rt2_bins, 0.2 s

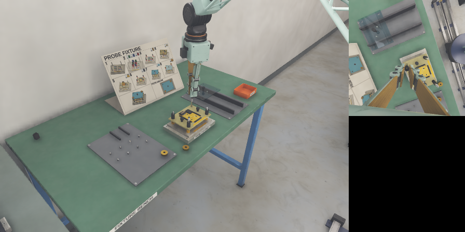R 897 -263 148, 0 0 -100, -87 49 0, 15. Base. Camera 277 534 710, 55 -60 -57, -73 -68 1

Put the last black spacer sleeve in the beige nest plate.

0 128 129 122 128 128 128 241 128 128 128
